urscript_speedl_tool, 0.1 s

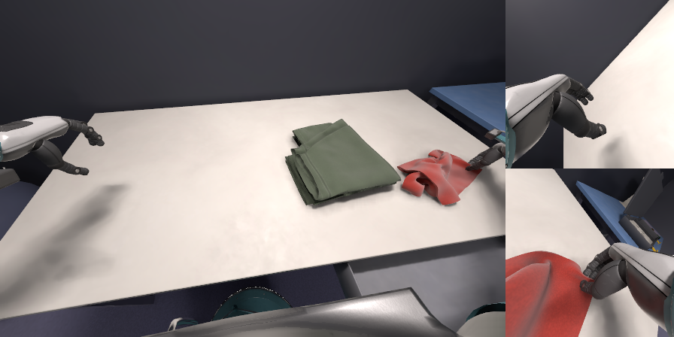R 741 445 356, -9 99 6, 82 4 57, 11, tips 16 37 122, 21 61 124, 4 64 124. L -364 277 254, 1 97 26, -4 26 -97, 56, tips 15 -11 125, 22 -82 125, 4 -83 125. Base. Head -8 52. Camera 1260, 0 79 62, 100 0 0

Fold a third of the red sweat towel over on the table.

speedl(in_tool([-0.002, -0.013, -0.001, 0.04, -0.02, 0.00]), a=5) # right
rq_move(255) # right
set_thumb([0.005, 0.031, -0.011]) # right
set_index([0.000, -0.026, -0.006]) # right
set_middle([0.000, -0.021, -0.004]) # right
speedl(in_tool([0.000, 0.000, 0.000, 0.00, 0.00, 0.00]), a=5) # left
rq_move(104) # left
set_thumb([0.000, 0.000, 0.000]) # left
set_index([0.000, 0.000, 0.000]) # left
set_middle([0.000, 0.000, 0.000]) # left
set_base([0.000, 0.000, 0.00])
set_head([0.00, 0.00])
